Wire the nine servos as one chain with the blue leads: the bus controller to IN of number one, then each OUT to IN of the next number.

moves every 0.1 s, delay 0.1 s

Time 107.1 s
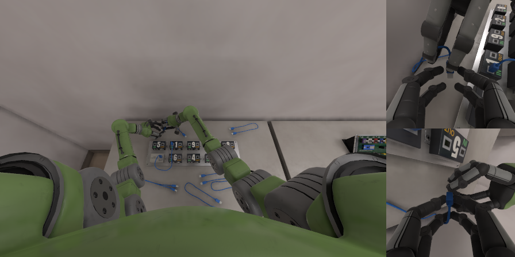C561 R451682357428569511431432474006t519488645i518510646m482505645r482496645e528624281 L445688350565569530538505408024t519519646i518479646m482483646r482517646e437627264 E500560

R502499499501499500500 L486483492500500501500e498499496
R504498498503496498500 L484481491500498506500r500502500
R507496497506493496500 L484481493499496512500
R511494495511487493500 L482483503499494516500
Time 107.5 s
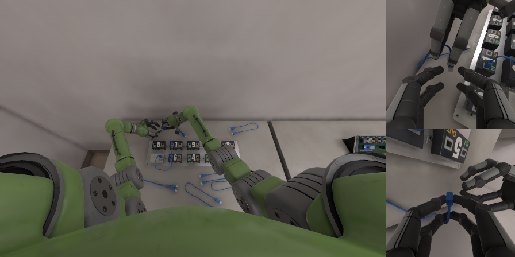C561 R451682357429569510431434471006t519488645i518510646m482505645r482496645e528624281 L439682348562572531539506408027t519521647i518478647m482479647r482521647e438626261 E500560

R515494493514482490500 L479488513499492519500
R516494493515480489500 L481493519499493518500
R515495493515479489500 L485496519499494515500
R515495493514478489500 L492498512500496509500
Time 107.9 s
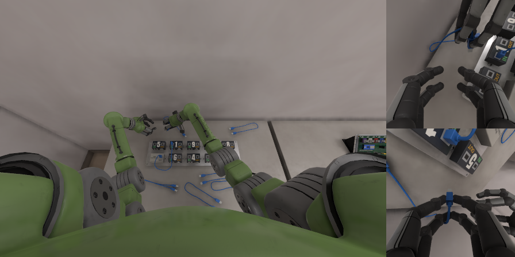C561 R457680355436577508434451444006t519488645i518510646m482505645r482496645e529624280 L430677353539585535545516412027t519521647i518478647m482479647r482521647e439624261 E500560

R515495492513478489500
R516495491512477490500
R516495490512477490500 L501499498
R517498489511477490500
